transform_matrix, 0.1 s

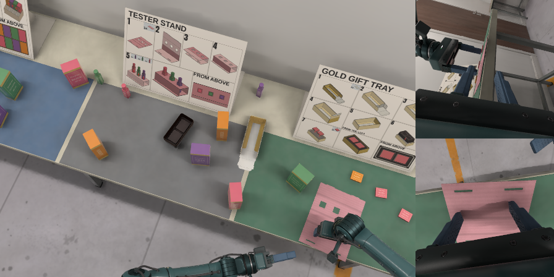R 482 -51 23, 1 0 -100, -21 98 0, 87. L 375 42 0, 60 -80 0, 0 0 -100, 39. Base. Camera 140 222 1445, 31 15 -94, 43 -90 0
right matrix: -0.978 -0.206 0.009 0.482 -0.206 0.978 0.003 -0.051 -0.009 0.001 -1.000 0.023; gripper: 0.087
left matrix: -0.797 -0.001 0.605 0.375 -0.605 0.002 -0.797 0.042 0.000 -1.000 -0.002 0.000; gripper: 0.039
base: 0.000 0.000 0.000

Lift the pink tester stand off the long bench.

right matrix: -0.982 -0.184 0.043 0.495 -0.184 0.983 0.004 -0.050 -0.043 -0.004 -0.999 0.028
left matrix: -0.797 -0.002 0.605 0.375 -0.605 0.002 -0.797 0.042 0.000 -1.000 -0.002 0.000
